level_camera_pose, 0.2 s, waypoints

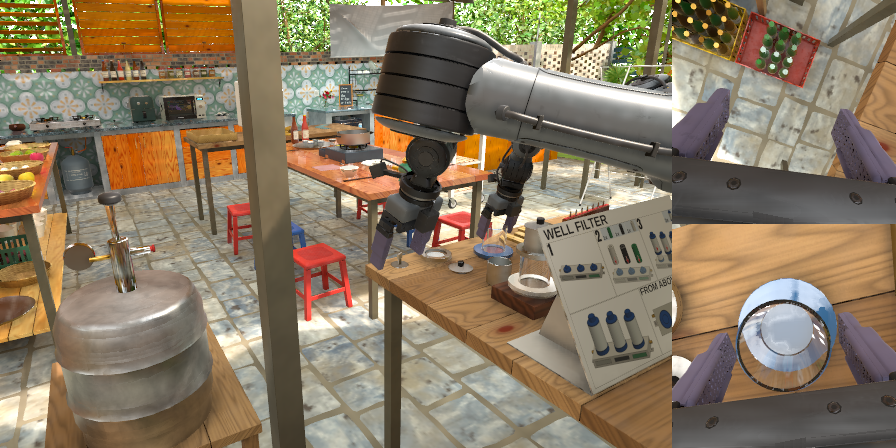R 461 475 1325, -13 95 28, 90 0 43, 94. L 104 326 801, -21 94 27, 78 0 62, 94. Base. Camera 1354, -1 32 95, 100 3 0
R615619581487595528590500543094 L526581450479594527578500562094 B500500500

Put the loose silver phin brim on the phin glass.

R616610579487595527590500543094
